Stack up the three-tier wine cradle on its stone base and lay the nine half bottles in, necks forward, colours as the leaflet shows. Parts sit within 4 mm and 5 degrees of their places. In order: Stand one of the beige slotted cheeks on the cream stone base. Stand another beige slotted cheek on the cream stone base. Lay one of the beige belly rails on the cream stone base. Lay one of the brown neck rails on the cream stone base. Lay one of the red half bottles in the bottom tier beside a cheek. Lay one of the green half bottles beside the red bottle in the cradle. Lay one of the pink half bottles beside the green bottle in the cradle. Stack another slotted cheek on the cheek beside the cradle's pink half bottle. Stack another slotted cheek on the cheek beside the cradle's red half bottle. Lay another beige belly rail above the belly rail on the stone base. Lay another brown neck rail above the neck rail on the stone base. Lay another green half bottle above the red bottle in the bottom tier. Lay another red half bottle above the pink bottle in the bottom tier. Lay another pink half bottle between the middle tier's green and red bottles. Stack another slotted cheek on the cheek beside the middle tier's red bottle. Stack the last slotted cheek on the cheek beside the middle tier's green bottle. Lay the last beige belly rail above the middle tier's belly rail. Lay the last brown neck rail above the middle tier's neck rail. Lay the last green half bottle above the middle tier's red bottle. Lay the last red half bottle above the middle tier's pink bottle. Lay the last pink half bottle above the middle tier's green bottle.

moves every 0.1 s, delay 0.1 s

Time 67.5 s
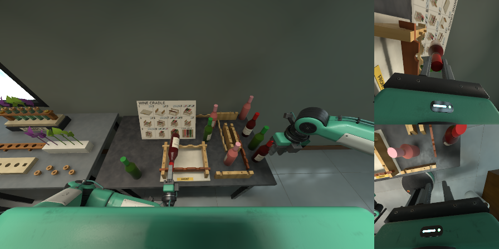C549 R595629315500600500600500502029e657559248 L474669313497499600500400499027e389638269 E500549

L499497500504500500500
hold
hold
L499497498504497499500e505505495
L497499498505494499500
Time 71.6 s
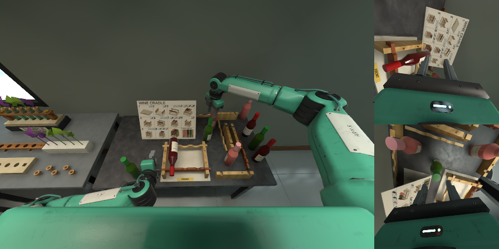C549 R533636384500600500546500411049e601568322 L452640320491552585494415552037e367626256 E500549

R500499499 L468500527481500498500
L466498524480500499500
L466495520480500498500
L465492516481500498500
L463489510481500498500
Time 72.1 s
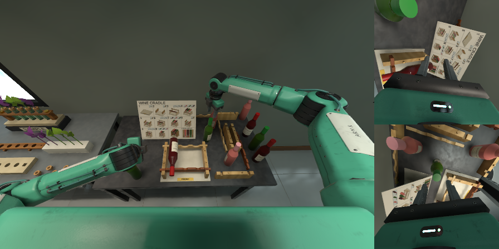C549 R533636384500600500546500411049e602568321 L435639333493578562491438578037e354608261 E500549

L461486503480500498500
L461482494480500498500
L463479486480500498500
L467478479481500498500
L470478474481500498500
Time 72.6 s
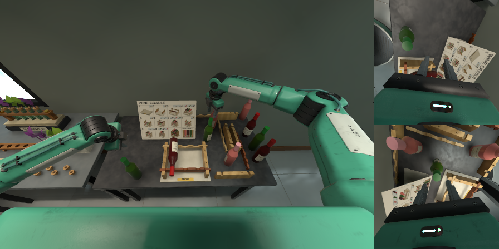C549 R533635384500600500546500411049e602568321 L415630329497595532490468594037e343589256 E500549

L469479470480500498500
L467482468481500498500
L467490470484500499500
L471500473488500499500
L481511482493500500500
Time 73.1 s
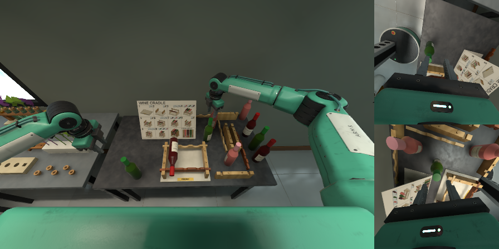C549 R533635384500600500546500411049e602568321 L399623315500600503489497599037e336571244 E500549

L491517490
L498513496499500500500
hold
hold
hold
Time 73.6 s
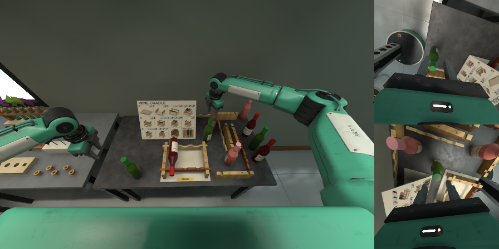C549 R533636384500600500546500411049e602568321 L396628313500600500489500599037e336569242 E500549

hold
hold
R502499499
R503499499 L502499499
hold
hold
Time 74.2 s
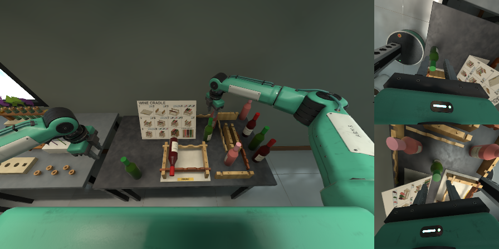C549 R533635384500600500546500411049e602568321 L396628313500600500489500599037e336569242 E500549

hold
R501512499
R502525499
R502533499e493515501
R502532500500500500500e493513501
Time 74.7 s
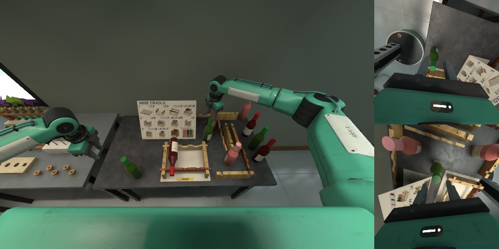C549 R534642384500600500546500411049e601572321 L396628313500600500489500599037e336569242 E500549

R502526499
R502519499
R501510499
R501504499
hold
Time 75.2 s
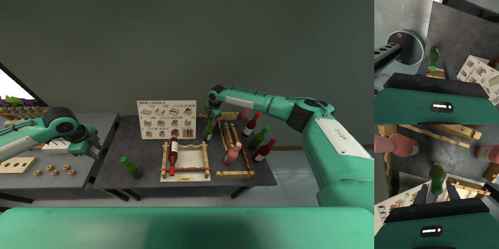C549 R534653384500600500546500411049e600576321 L396628313500600500489500599037e336569242 E500549

hold
R501499499500500500460
R501499499500500500460
R501499499500500500460
hold
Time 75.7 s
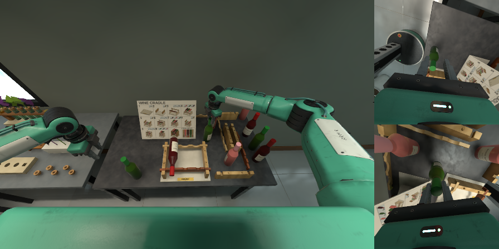C549 R534653384500600500546500411026e600576321 L396628313500600500489500599037e336569242 E500549

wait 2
R500488497
R499477495501500501500
R493469486505502503500
R487469475510503504500
R483479469513504506500
